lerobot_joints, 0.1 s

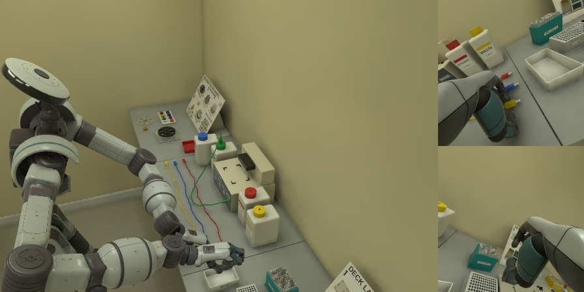R joints 78 99 -89 115 -3 -30 99, 599 -636 237, 52 -13 -84, 81 -22 54, 16, tips 24 32 133, 26 84 135, 9 54 93. L joints 64 -7 -89 84 15 -88 94, 539 -366 1, 1 -10 -100, -100 -4 -1, 16, tips 24 -33 133, 26 -83 135, 9 -55 93. Torso joints 549. Base. Camera 250 -1488 1394, 27 78 -56, 95 -33 0
{"right_j1.pos": 77.9, "right_j2.pos": 99.2, "right_j3.pos": -89.2, "right_j4.pos": 115.3, "right_j5.pos": -3.1, "right_j6.pos": -29.9, "right_j7.pos": 98.9, "right_grip.pos": 14, "right_thumb_x.pos": 24.2, "right_thumb_y.pos": 32.5, "right_thumb_z.pos": 133.5, "right_index_x.pos": 25.7, "right_index_y.pos": 83.6, "right_index_z.pos": 135.3, "right_middle_x.pos": 8.7, "right_middle_y.pos": 54.4, "right_middle_z.pos": 93.0, "left_j1.pos": 64.0, "left_j2.pos": -7.4, "left_j3.pos": -88.8, "left_j4.pos": 84.0, "left_j5.pos": 14.9, "left_j6.pos": -88.4, "left_j7.pos": 94.3, "left_grip.pos": 13, "left_thumb_x.pos": 23.8, "left_thumb_y.pos": -32.6, "left_thumb_z.pos": 133.2, "left_index_x.pos": 25.7, "left_index_y.pos": -83.4, "left_index_z.pos": 135.1, "left_middle_x.pos": 8.7, "left_middle_y.pos": -54.6, "left_middle_z.pos": 93.0, "t1.pos": 549.1, "forward.pos": 0.0, "left.pos": 0.0, "turn_left.pos": 0.0}

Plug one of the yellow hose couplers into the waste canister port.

{"right_j1.pos": 77.9, "right_j2.pos": 99.2, "right_j3.pos": -89.2, "right_j4.pos": 115.3, "right_j5.pos": -3.1, "right_j6.pos": -29.9, "right_j7.pos": 98.9, "right_grip.pos": 14, "right_thumb_x.pos": 24.1, "right_thumb_y.pos": 32.3, "right_thumb_z.pos": 133.6, "right_index_x.pos": 25.7, "right_index_y.pos": 84.1, "right_index_z.pos": 135.0, "right_middle_x.pos": 8.7, "right_middle_y.pos": 54.4, "right_middle_z.pos": 92.8, "left_j1.pos": 63.8, "left_j2.pos": -7.4, "left_j3.pos": -89.0, "left_j4.pos": 83.9, "left_j5.pos": 14.7, "left_j6.pos": -88.3, "left_j7.pos": 94.5, "left_grip.pos": 14, "left_thumb_x.pos": 23.9, "left_thumb_y.pos": -32.9, "left_thumb_z.pos": 133.2, "left_index_x.pos": 24.9, "left_index_y.pos": -83.4, "left_index_z.pos": 135.1, "left_middle_x.pos": 8.7, "left_middle_y.pos": -54.6, "left_middle_z.pos": 93.1, "t1.pos": 549.1, "forward.pos": 0.1, "left.pos": 0.0, "turn_left.pos": 0.0}
